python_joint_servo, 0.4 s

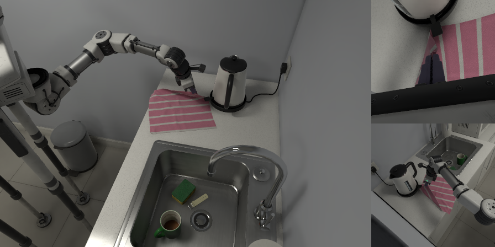R joints -24 104 86 89 -83 -84 -43, 836 -208 1006, 39 -2 -92, -36 -92 -14, 2. Torso joints 606. Camera 329 -945 1773, 36 57 -74, 84 -54 0
arm.servo_j([-0.421, 1.820, 1.499, 1.559, -1.455, -1.464, -0.759])
arm.gripper.move(0.002)
torso.move(0.606)

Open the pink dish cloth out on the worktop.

arm.servo_j([-0.104, 1.888, 1.635, 1.362, -1.349, -1.605, -0.734])
arm.gripper.move(0.000)
torso.move(0.604)
